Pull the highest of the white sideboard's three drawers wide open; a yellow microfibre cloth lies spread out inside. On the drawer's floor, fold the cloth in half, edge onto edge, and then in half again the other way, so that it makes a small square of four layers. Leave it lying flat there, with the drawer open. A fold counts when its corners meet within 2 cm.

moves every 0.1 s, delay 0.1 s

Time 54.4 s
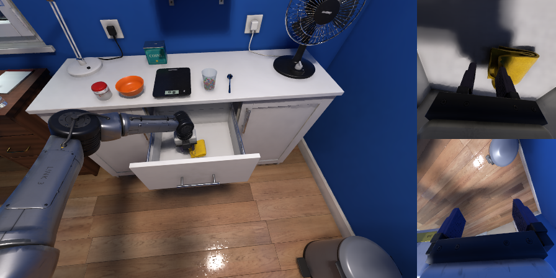C555 R635560238500600500593501464094e623530158 L473670357500600500599500517040e412587316 E520554

L502480501500503500500
L516481499500503500500e509489504
L526488496e519493506
L534493493e525497506
L534496492
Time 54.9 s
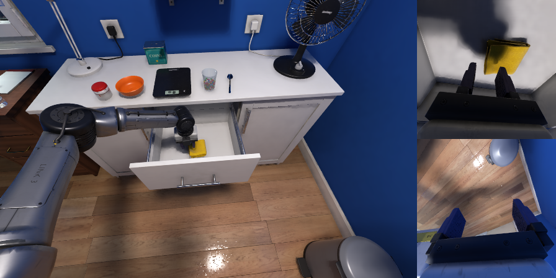C555 R635560238500600500593500464094e623530158 L477662356500600501599500513040e414583317 E520554

L522499495
L507500498
hold
hold
L500512500
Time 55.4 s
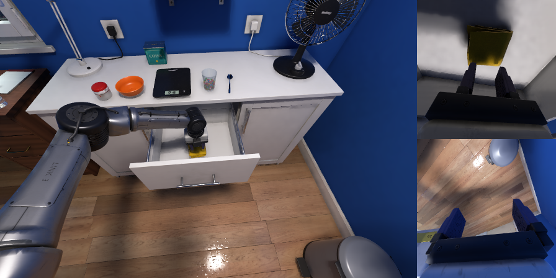C555 R635560238500600500593500464094e623530158 L487661354500600500599500513040e420583319 E520554

L501523500
L500523499
L500517500
L500513501
L500512500
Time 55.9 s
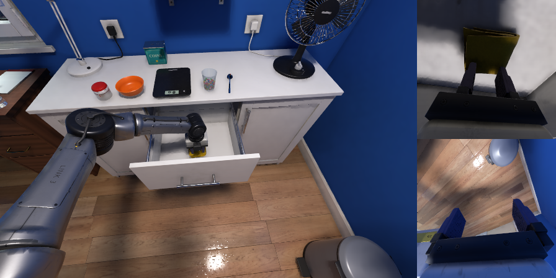C555 R635560238500600500593500464094e623530158 L487670354500600500599500513040e422588318 E520554

L500511500
L500510500
L500506500
hold
hold
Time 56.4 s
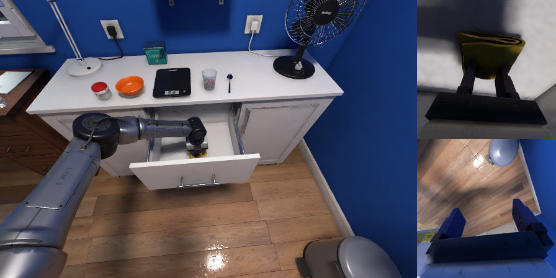C555 R635560238500600500593500464094e623530158 L487675354500600501599500513040e424592318 E520554

hold
L499485500e496488502
L499469500e492479503
L499458502e492475503
L500454503
L501451505
